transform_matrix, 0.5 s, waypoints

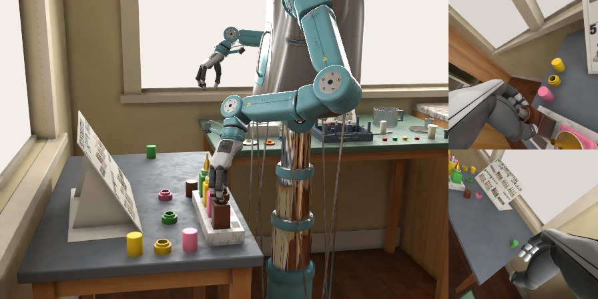R 299 -449 278, 0 0 -100, 87 50 0, 35, tips 16 22 125, 21 72 126, 4 72 125. L 246 412 128, 0 0 -100, -28 -96 0, 37, tips 15 -18 125, 21 -71 126, 4 -70 125. Base. Camera 233 1664 588, 0 -96 -26, -100 -1 1
right matrix: -0.497 0.868 0.002 0.299 0.868 0.497 0.004 -0.449 0.002 0.004 -1.000 0.278; gripper: 0.035; thumb: 0.016 0.022 0.125; index: 0.021 0.072 0.126; middle: 0.004 0.072 0.125
left matrix: 0.961 -0.278 -0.004 0.246 -0.278 -0.961 0.004 0.412 -0.005 -0.003 -1.000 0.128; gripper: 0.037; thumb: 0.015 -0.018 0.125; index: 0.021 -0.071 0.126; middle: 0.004 -0.070 0.125
base: 0.000 0.000 0.000

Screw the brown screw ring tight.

right matrix: -0.495 0.869 0.004 0.299 0.869 0.495 0.003 -0.449 0.001 0.005 -1.000 0.278; thumb: 0.016 0.021 0.124
left matrix: 0.792 -0.611 -0.003 0.246 -0.611 -0.792 0.007 0.412 -0.006 -0.004 -1.000 0.128; gripper: 0.020; thumb: 0.017 -0.048 0.116; index: 0.020 -0.052 0.120; middle: 0.004 -0.062 0.122
